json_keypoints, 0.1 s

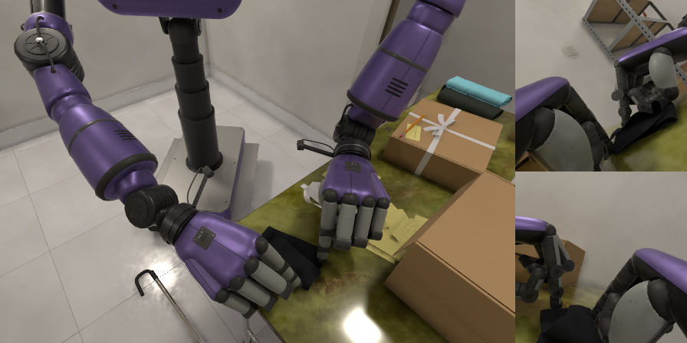R 878 434 780, 12 75 -65, 58 48 66, 0, tips 37 77 140, 30 84 218, 10 76 130, -18 70 116, -38 68 105. L 816 508 785, 69 -12 -72, -71 12 -70, 0, tips 37 -77 140, 32 -74 214, 11 -76 130, -17 -70 115, -39 -68 104. Camera 1140 381 1355, -71 -5 -71, -9 100 1
{"right": {"points": [863.9, 344.8, 858.2, 872.7, 429.6, 773.1, 884.2, 439.2, 786.3], "thumb": [36.8, 77.2, 140.3], "index": [30.1, 83.6, 217.9], "middle": [10.5, 76.4, 130.2], "ring": [-17.5, 70.2, 116.1], "little": [-38.5, 68.1, 104.7]}, "left": {"points": [733.4, 523.3, 871.2, 808.8, 509.6, 778.3, 823.0, 507.3, 792.2], "thumb": [36.5, -77.1, 140.3], "index": [31.9, -73.7, 214.0], "middle": [10.8, -76.1, 129.9], "ring": [-17.5, -70.4, 115.4], "little": [-38.7, -67.8, 104.2]}}

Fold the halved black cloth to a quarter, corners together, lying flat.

{"right": {"points": [864.3, 344.3, 856.3, 873.2, 428.8, 771.0, 884.8, 438.5, 784.2], "thumb": [37.0, 77.0, 140.6], "index": [29.7, 82.8, 217.5], "middle": [10.4, 76.4, 130.1], "ring": [-17.7, 69.8, 116.3], "little": [-38.4, 68.2, 104.7]}, "left": {"points": [733.7, 524.2, 868.4, 808.8, 510.9, 775.2, 822.9, 508.4, 789.1], "thumb": [37.0, -76.8, 140.6], "index": [32.0, -68.9, 211.6], "middle": [11.4, -76.1, 130.5], "ring": [-17.5, -70.4, 115.3], "little": [-38.2, -68.1, 105.0]}}
